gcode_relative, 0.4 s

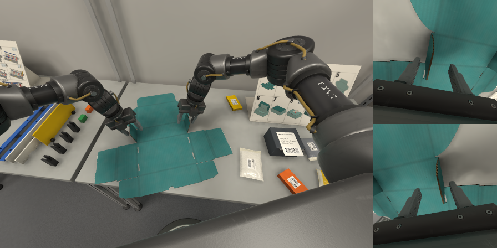R 583 -131 68, 0 28 -96, -2 -96 -28, 60. L 585 114 67, -1 -28 -96, -1 -96 28, 60. Head -14 52. Camera 122 -18 652, 60 -15 -79, -24 -97 0

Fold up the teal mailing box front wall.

T1 G91 G1 X-43.0 Y17.0 Z1.6 A-1.0 B4.8 C-18.2 S20.0
T2 G91 G1 X-55.1 Y-2.6 Z6.9 A-0.1 B-0.4 C10.7 S90.4
